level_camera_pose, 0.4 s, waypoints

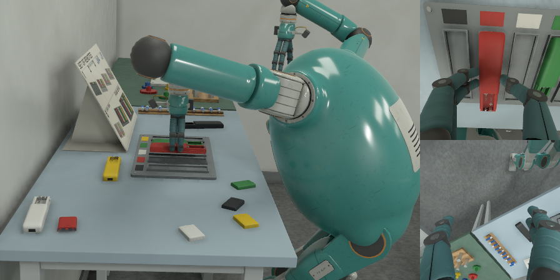R 284 308 2000, 0 100 0, -42 0 -91, 126, tips 0 -75 146, 12 74 147, -12 74 147. L -68 477 1517, -1 100 0, -5 0 100, 33, tips 0 25 145, 12 -25 146, -12 -25 146. Base. Camera 537, 2 29 96, 100 -6 0
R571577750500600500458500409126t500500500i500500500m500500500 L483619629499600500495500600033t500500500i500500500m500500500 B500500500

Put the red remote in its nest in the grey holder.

L483622629500600500495500600018t500484495i500514496m500513496
